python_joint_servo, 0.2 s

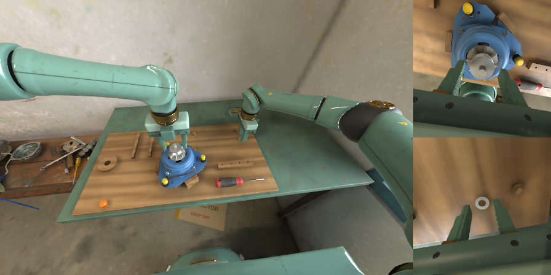R joints 88 34 -94 75 -123 92 -76, 575 -224 37, -1 1 -100, 100 0 -1, 36. L joints 116 22 -110 105 128 -88 105, 452 65 162, 0 0 -100, 0 -100 0, 56. Torso joints 290. Base. Camera 163 -9 522, 65 -7 -75, -11 -99 0
right.servo_j([1.534, 0.591, -1.649, 1.301, -2.145, 1.602, -1.324])
right.gripper.move(0.036)
left.servo_j([2.025, 0.379, -1.912, 1.832, 2.225, -1.531, 1.829])
left.gripper.move(0.056)
torso.move(0.290)
base.move(0.000, 0.000, 0.000)

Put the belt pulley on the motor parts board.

right.servo_j([1.573, 0.619, -1.613, 1.388, -2.156, 1.674, -1.305])
left.servo_j([1.993, 0.378, -1.924, 1.833, 2.178, -1.506, 1.829])
